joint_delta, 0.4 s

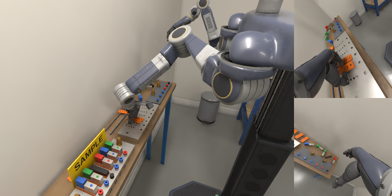R joints 78 69 -29 106 71 -115 3, 375 -434 324, 0 0 -100, 100 0 0, 96, tips 15 -12 123, 21 106 124, 4 106 125, -13 107 122, -28 104 102. L joints -48 93 126 90 -61 -75 -142, 459 38 28, 11 3 -99, -7 100 2, 14, tips 17 -22 106, 18 -57 108, 6 -44 64, -10 -42 58, -22 -41 52. Torso joints 680. Base. Camera 156 661 581, 30 -80 -52, -93 -36 2

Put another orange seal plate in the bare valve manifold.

R500501500500500500500500 L499494496499506497501496t500499499i501504498m500500500r500500500l501501500 B500500500
